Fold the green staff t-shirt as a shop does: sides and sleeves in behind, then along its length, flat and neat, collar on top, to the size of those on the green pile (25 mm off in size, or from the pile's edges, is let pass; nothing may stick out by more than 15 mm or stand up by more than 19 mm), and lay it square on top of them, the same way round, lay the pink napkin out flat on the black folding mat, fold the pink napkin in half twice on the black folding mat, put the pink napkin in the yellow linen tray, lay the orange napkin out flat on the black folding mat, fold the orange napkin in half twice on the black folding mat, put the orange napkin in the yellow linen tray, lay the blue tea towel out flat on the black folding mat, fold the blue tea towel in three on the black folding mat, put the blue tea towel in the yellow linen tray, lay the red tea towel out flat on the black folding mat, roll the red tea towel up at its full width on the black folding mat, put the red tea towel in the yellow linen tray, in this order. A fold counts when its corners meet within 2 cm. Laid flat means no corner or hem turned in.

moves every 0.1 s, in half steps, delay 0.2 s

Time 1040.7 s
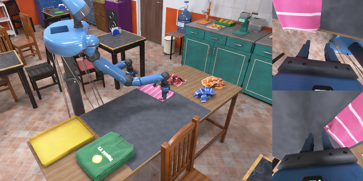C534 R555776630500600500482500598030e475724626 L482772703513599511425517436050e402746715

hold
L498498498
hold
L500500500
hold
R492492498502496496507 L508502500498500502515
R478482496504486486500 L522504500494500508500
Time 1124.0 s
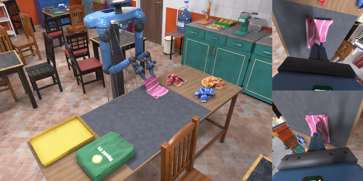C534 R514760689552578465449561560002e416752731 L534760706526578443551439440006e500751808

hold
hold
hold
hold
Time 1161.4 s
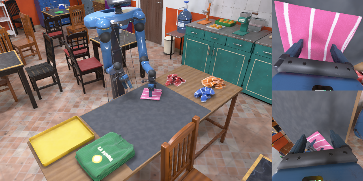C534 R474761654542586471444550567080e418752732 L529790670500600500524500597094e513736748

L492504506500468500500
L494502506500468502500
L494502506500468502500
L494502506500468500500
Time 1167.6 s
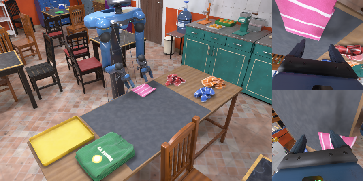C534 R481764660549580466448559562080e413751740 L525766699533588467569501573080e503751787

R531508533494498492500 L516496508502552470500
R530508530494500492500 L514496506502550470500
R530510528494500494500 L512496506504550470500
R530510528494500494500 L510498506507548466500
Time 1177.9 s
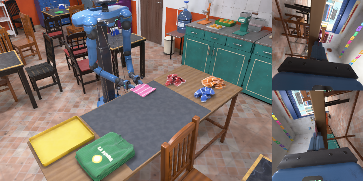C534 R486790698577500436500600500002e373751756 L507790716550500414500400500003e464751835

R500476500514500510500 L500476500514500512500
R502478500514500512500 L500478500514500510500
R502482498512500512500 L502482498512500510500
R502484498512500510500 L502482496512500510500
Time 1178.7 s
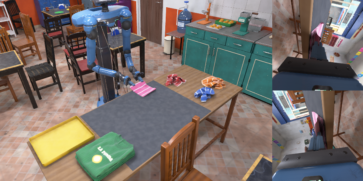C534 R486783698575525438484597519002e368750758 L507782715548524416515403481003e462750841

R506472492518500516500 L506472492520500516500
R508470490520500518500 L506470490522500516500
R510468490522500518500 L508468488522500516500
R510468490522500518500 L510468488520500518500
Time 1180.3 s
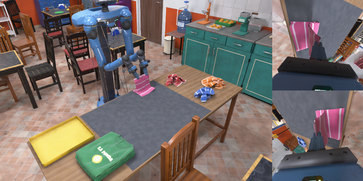C534 R497754685550580468448558563002e408747739 L518755702523580445552442437003e477748798

R522482472514500510500 L522482472514498512500
R510490488508500506500 L512490486
hold
hold
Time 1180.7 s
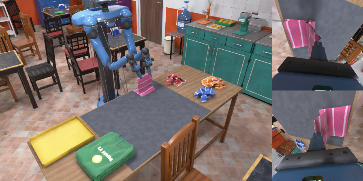C534 R504749677542588478443545569002e423739727 L525749694515588455557455431003e486740781

hold
hold
hold
R502500498
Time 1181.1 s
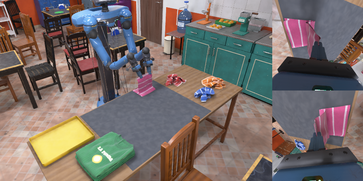C534 R504748677541589479442544569002e423738727 L525748694515588456558456431003e487739781

R500500498
hold
hold
hold
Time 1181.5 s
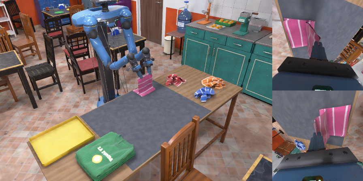C534 R504748676541589479442543569002e424738727 L525748694515588456558456431003e487739781

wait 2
B502500500
B506500500
B511500500
B517501500
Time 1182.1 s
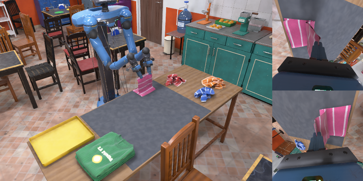C534 R504748676541589479442544569002e424738726 L525748694515588456558456431003e487739780

B522501500
B526501500
B529501500
B531501500
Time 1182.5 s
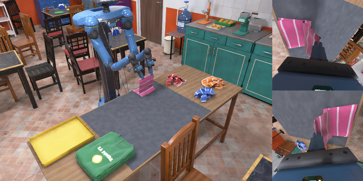C534 R509748671541588478442544569002e428738721 L530748689515588455558455431003e492739775

B532501499
B532501499
B532501500
B530501500
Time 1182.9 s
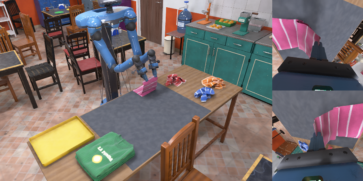C534 R518748661541589478442544569002e437738711 L539748678515588456558456431003e501739765

B528501500
B524501500
B520501500
B515501500
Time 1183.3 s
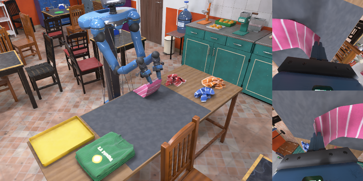C534 R527748651541589479442543569002e446738701 L548749668515588456558456431003e509739755

B510500500
B505500500
hold
hold
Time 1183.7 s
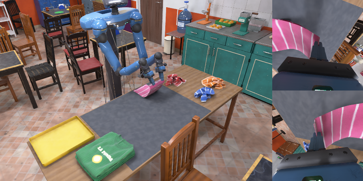C534 R532748645541589479442543569002e451738696 L553749663515588456558456431003e514739750

hold
hold
hold
R506508492508500508500 L506508492510500508500
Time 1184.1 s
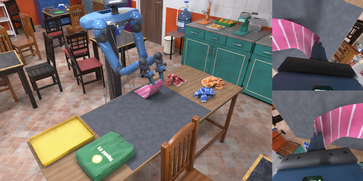C534 R532748646541589478442544569002e451738696 L553748663515588456558456431003e514739750

R512516486518500514500 L512516488518500516500
R516524480522500518500 L518522484522500518500
R516530478520500518500 L520530482522500518500
R512536486518500514500 L516536486518500516500
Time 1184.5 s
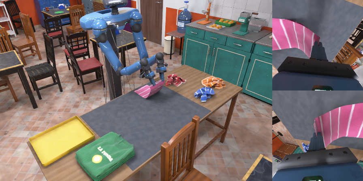C534 R533750644536592484440536572002e455735692 L554750662510592462560464429003e517736746

R508540494514500512500 L508538494514500512500
R504536498514500512500 L502534500514500510500
R500528500512500510500 L500528502512500510500
R498516500508500506500 L500518502508500506500
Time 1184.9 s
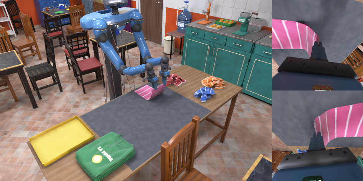C534 R536758640525597497437518575002e461729686 L557758658498597475563482425003e523730739

hold
hold
hold
hold
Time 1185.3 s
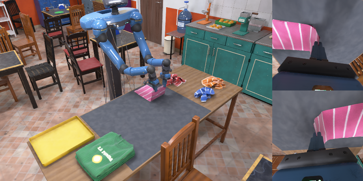C534 R536762640520598504436510576002e463726684 L558762658493598482564490424003e524727737

R500500500
R498502504496500498500 L498500504498500498500
R492502510492500494500 L492502510492500494500
R482504522490500492500 L482504522488500492500
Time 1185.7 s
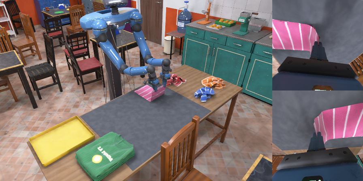C534 R536762641520598504436510576002e463726684 L557762659494598481564490424003e524727737

R471504532488500490500 L473506536488500490500
R465506539488500490500 L467506541488500490500
R463508539488500490500 L465506543490500490500
R467510537488500490500 L465508541488500490500
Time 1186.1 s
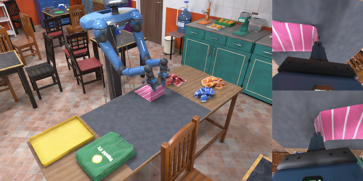C534 R533763645526597496437520575002e456734691 L554763663499597474563480425003e519735744

R469510538486500490500 L469510540486500488500
R469510538484500488500 L471512538486500486500
R467510537484500486500 L469510540484500486500
R467510537484500486500 L469510540484500486500
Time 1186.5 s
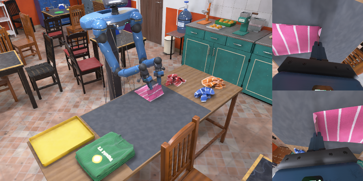C534 R526765654534593487439532573002e445743701 L547765672507593465561468427003e510744758

R467510535484500488500 L469510536484500488500
R467512533484500488500 L471512532484500488500
R471512532484500488500 L473514532486500488500
R474512530484500488500 L476514530486500488500
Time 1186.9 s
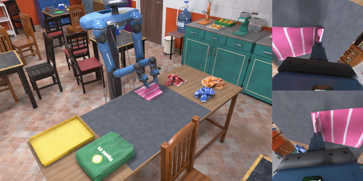C534 R519767662543587476443547568002e430749712 L540767680516587454557453432003e502750774

R476514528486500488500 L478516528486500488500
R478516528486500488500 L478516526486500488500
R478518528486500488500 L476518528486500488500
R476524528486500488500 L473522532486500488500
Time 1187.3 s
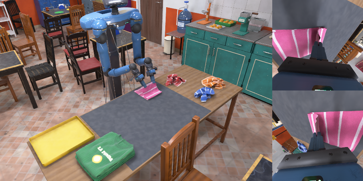C534 R513770669551579467448559562002e415752720 L534770687524580445552441438003e495752790

R471532532486500488500 L471530534486500488500
R473534532486500488500 L474532530484500488500
R478530526486500488500 L480530524484500488500
R486518516490500490500 L486520516490500492500
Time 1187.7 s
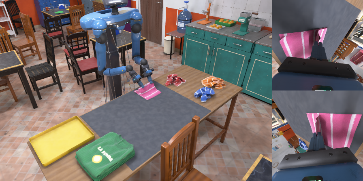C534 R507775675557571459454570555002e400751726 L529775694531571437546431445003e490751806

R494508506496500496500 L494510508496500496500
hold
hold
hold
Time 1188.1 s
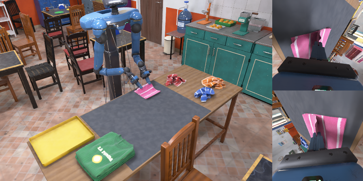C534 R504780679562563454459576550002e391749728 L525780698535563431541423450003e489748816

hold
hold
R498500502498500498500 L500500502
R496502504496500498500 L498502504498500498500
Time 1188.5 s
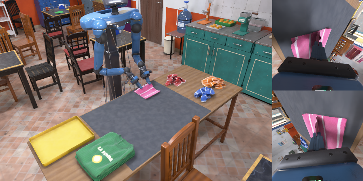C534 R504780679562564454459576550002e391749728 L525780697535564431541424450003e489748816

R494504506496500498500 L496502506496500498500
R492506508498500498500 L494504508496500498500
R492506510498500498500 L490506510498500496500
R492508510498500498500 L488508512498500496500
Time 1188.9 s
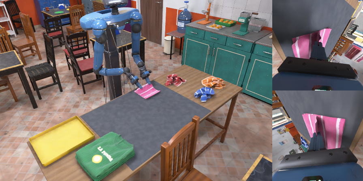C534 R504780680563562453460578548002e389749728 L525780698536562430541423452003e489748818

R490508510496500498500 L490508512
R490508512 L492510512496500498500
R492508512498500498500 L492512512
R492510510498500496500 L494510510498500498500
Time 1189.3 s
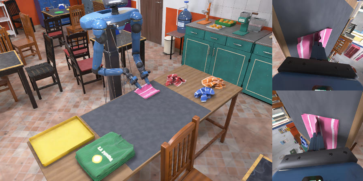C534 R502782682563560451461579547002e386748727 L523782700537560429539421453003e490747821

R492512510 L494510510498500498500
R492512508496500498500 L492510508498500498500
R492508506 L494508506498500498500
R496506504498500498500 L496504504498500498500
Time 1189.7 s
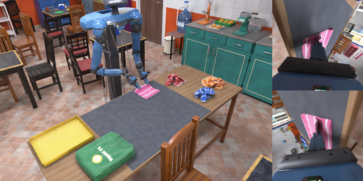C534 R500784685565558451462581546002e383747727 L521784703538558428538419455003e491746824

R498502502 L496502502
hold
hold
hold
